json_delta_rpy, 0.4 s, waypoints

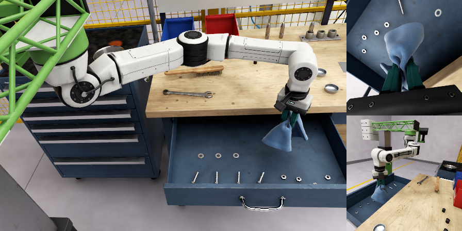R 437 -628 935, 0 0 -100, 56 83 0, 17. Camera -238 -356 1629, 72 13 -69, 7 -99 -11

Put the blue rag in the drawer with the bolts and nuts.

{"arm": {"position": {"x": -1.4, "y": -0.5, "z": -37.6}, "rotation": {"roll": 0.0, "pitch": 0.1, "yaw": -1.2}, "grip": 0.10}}
